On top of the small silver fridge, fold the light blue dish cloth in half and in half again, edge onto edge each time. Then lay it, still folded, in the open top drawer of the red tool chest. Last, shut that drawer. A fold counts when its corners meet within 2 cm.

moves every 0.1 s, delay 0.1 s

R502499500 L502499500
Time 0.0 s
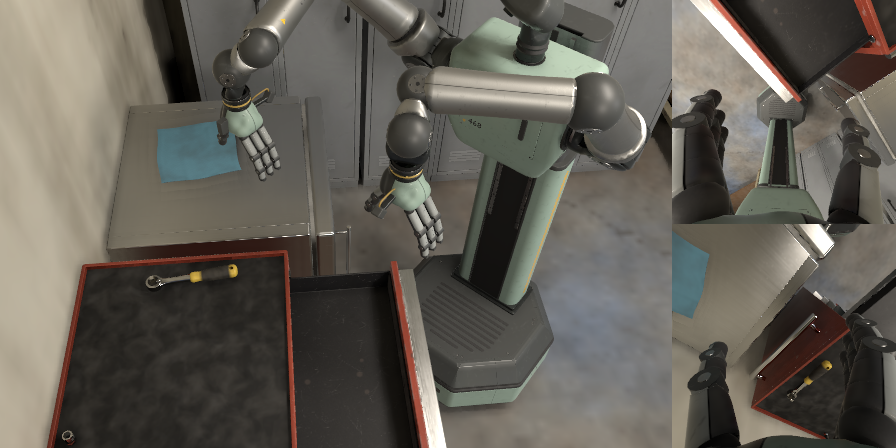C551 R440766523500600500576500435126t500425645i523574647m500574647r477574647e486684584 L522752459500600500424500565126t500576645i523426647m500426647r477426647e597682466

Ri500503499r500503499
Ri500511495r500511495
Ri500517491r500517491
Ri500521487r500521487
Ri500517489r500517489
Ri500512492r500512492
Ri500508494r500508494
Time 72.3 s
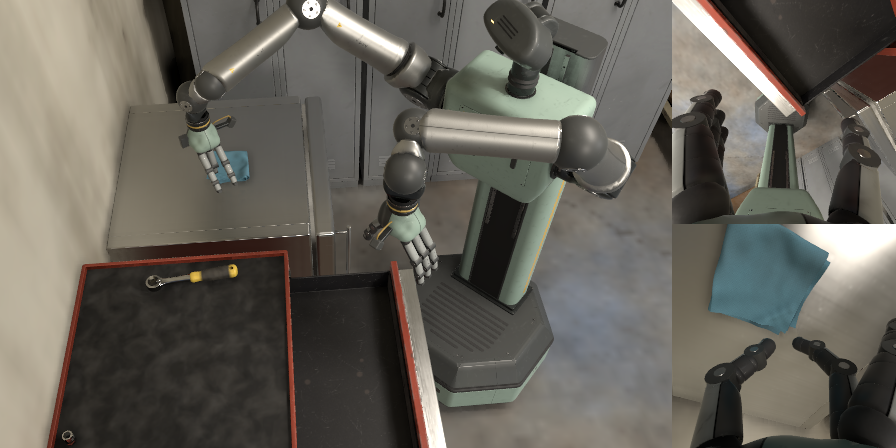C551 R406821568501600501559500419018t500481645i523603629m500517647r477602629e476718594 L522775459500600500424500565126t500576645i523426647m500426647r477426647e597705466

hold
R501499500500500500500
hold
R501500501500499500500
R501506501500495500500
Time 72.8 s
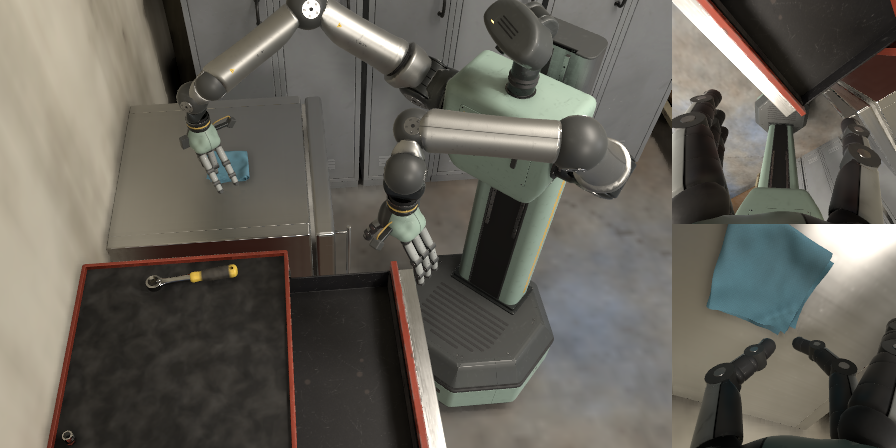C551 R406821568500600500561500421018t500481645i523603629m500517647r477602629e476718594 L522775459500600500424500565126t500576645i523426647m500426647r477426647e597705466

R501513501499490500500
R501517501499491500500
R501516501500495500500
R501510500
R501504500
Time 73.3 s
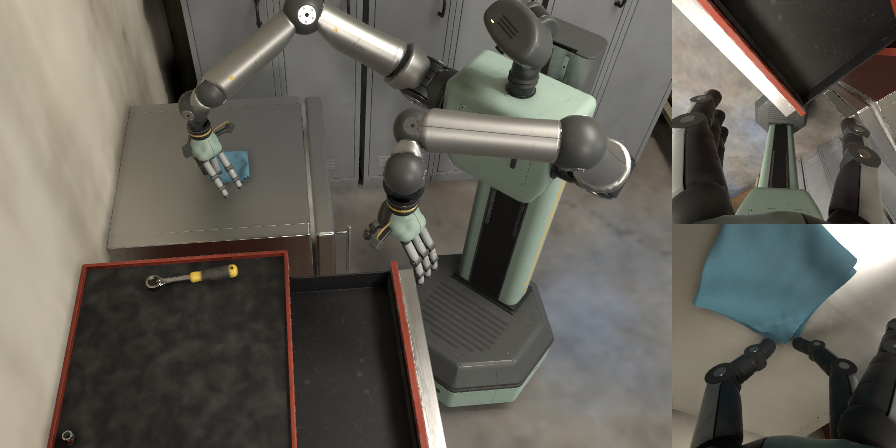C551 R405829568501600500570499429018t500481645i523603629m500517647r477602629e474722593 L521775459500600500424500565126t500576645i523426647m500426647r477426647e597705466

R502501501
R502500501
R502501500
R501501500
R501500500
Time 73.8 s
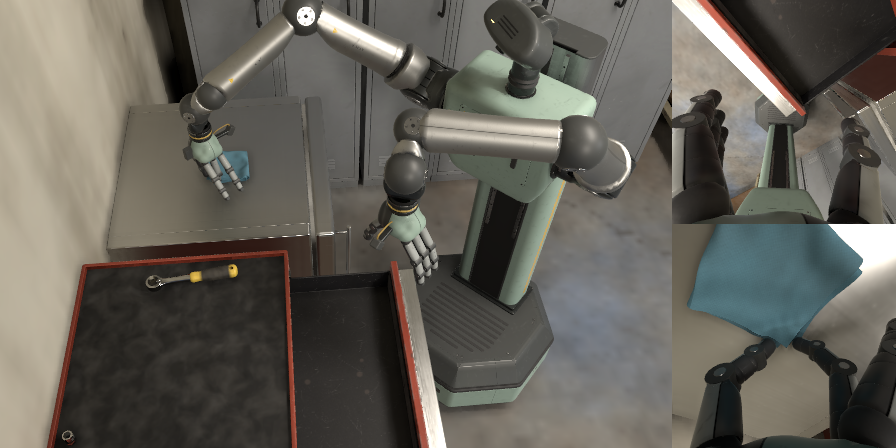C551 R405831568501600500570499429018t500481645i523603629m500517647r477602629e473723594 L522775459500600500424500565126t500576645i523426647m500426647r477426647e597705466

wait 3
R501500500
R502501500
R502502500
hold
hold
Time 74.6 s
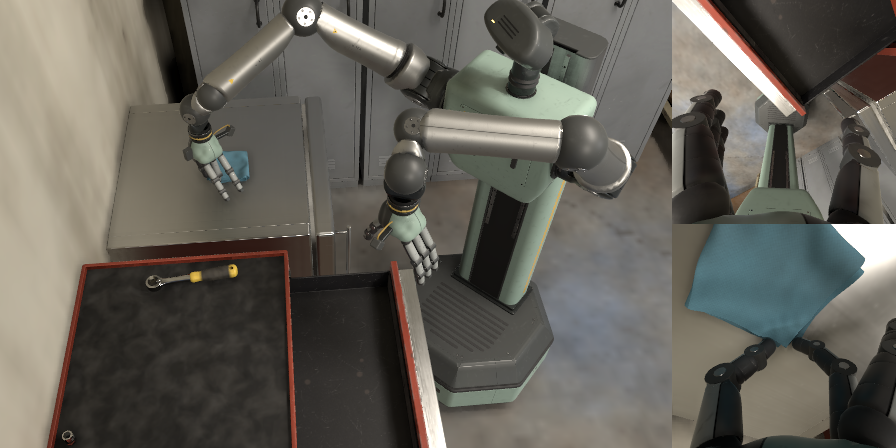C551 R405831568500600500570499428017t500482644i523603629m500517646r477602629e473723594 L522775459500600500424500565126t500576645i523426647m500426647r477426647e597705466

Rt500501500m500499500
R502502499499500500500t500504500m500496500
R503502498
R504501498m500496500
R504501498t500503501m500496501
R504501497t500503501m500496501
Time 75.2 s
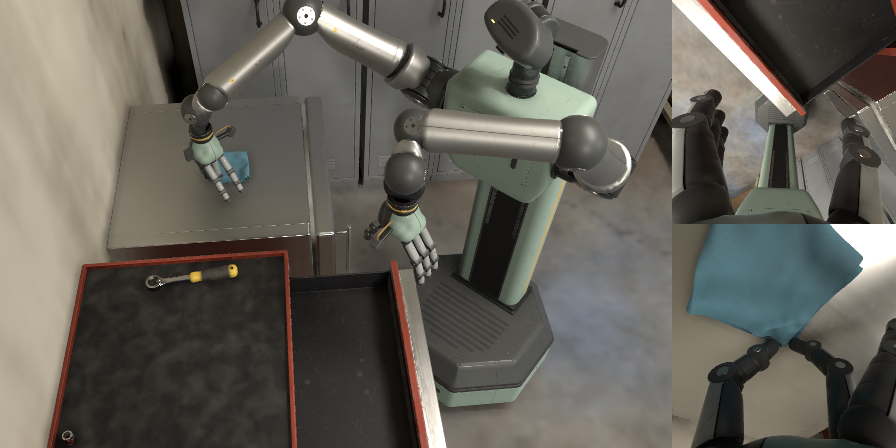C551 R406831567500600499570499428008t500486644i523603629m500511646r477602629e473723594 L522775459500600500424500565126t500576645i523426647m500426647r477426647e597705466

R504501498t500503501m500496501
R504502499t500504500m500495500
R503502499t500504500m500495500
Rt500504500m500495500
Rt500502500m500495500
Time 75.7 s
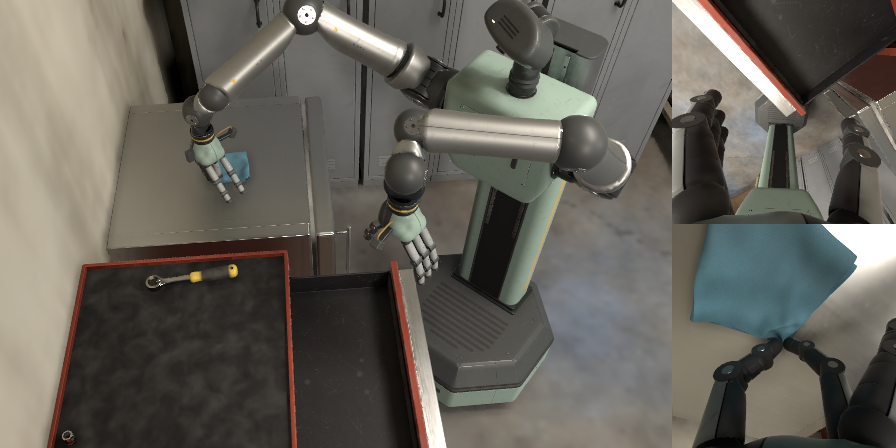C551 R407831566500600499570499428000t500489645i523603629m500506647r477602629e474722594 L522775459500600500424500565126t500576645i523426647m500426647r477426647e597705466

R502502501m500497499
Rt500508497i500498502m500489495r500499501
Rt500513494i500494505m500481490r500496504
Rt500516492m500476486r500492506
Ri500494505m500477487r500492506
Ri500494505r500494505
Ri500494504r500494504
